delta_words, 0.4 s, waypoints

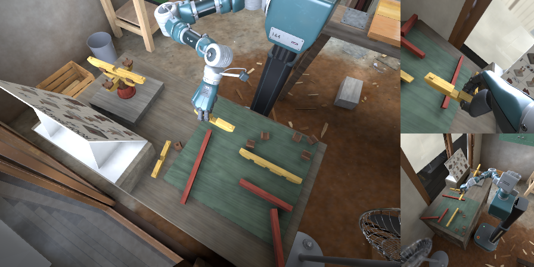R 25 691 446, 2 100 -1, -48 1 -88, 15, tips 15 31 124, 24 61 125, 6 60 125, -10 42 56, -22 42 51. Base. Camera 1707, 0 88 47, 100 0 0

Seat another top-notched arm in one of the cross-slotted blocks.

R left 153 up 34 away 58 tipaway 0 close 14t501517495i499493498m500492497r500500500l501499501 B500500500
